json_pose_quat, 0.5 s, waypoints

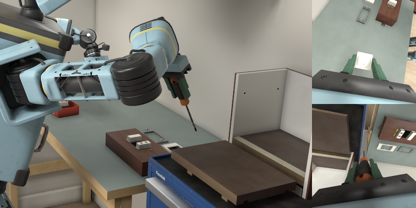R 471 -218 294, 45 9 -89, -50 85 -17, 33. L 394 437 135, 19 -54 -82, -94 -33 0, 44. Base. Camera -88 -1563 728, 32 90 -31, 95 -32 5
{"right": {"position": [0.471, -0.218, 0.294], "rotation": [0.235, -0.274, 0.932, -0.023], "gripper": 0.033}, "left": {"position": [0.394, 0.437, 0.135], "rotation": [0.171, 0.779, -0.552, 0.245], "gripper": 0.044}, "base": [0.000, 0.000, 0.000]}

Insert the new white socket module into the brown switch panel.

{"right": {"rotation": [0.236, -0.274, 0.932, -0.023], "gripper": 0.000}, "left": {"position": [0.405, 0.253, 0.135], "rotation": [0.181, 0.760, -0.577, 0.239], "gripper": 0.034}}
